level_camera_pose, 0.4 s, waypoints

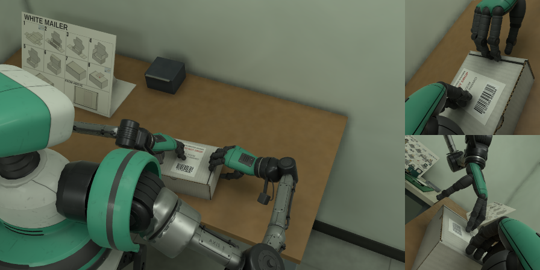R -11 1011 715, -55 79 26, -71 -61 35, 26, tips 15 27 124, 21 67 125, 4 68 125, -13 68 121, -28 69 109. L -163 991 729, -7 100 -6, -75 -9 -65, 96, tips 15 12 123, 21 -106 124, 5 -102 125, -13 -107 122, -28 -103 103. Base. Camera 1094, -4 76 65, 100 6 0
R497753429445579526429439535026t500500500i500500500m500500500r500500500l500500500 L459748432493600494425491435096t500500500i500500500m500500500r500500500l500500500 B500500500

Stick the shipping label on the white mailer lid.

R497753429445580526428439535026i500499500m500499500l500499500 L464749442492599493425490435096i500500499m498491500l500499499
